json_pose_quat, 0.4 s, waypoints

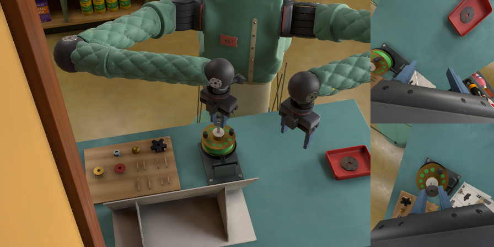R 625 -27 169, 0 0 -100, 50 86 0, 29. L 689 213 203, 0 0 -100, 61 79 0, 75. Camera 1808 104 1514, -65 -13 -75, -16 99 -4
{"right": {"position": [0.625, -0.027, 0.169], "rotation": [0.002, -0.261, -0.965, 0.001], "gripper": 0.029}, "left": {"position": [0.689, 0.213, 0.203], "rotation": [0.001, 0.325, 0.946, -0.001], "gripper": 0.075}}

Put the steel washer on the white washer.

{"right": {"position": [0.625, -0.027, 0.156], "gripper": 0.024}}
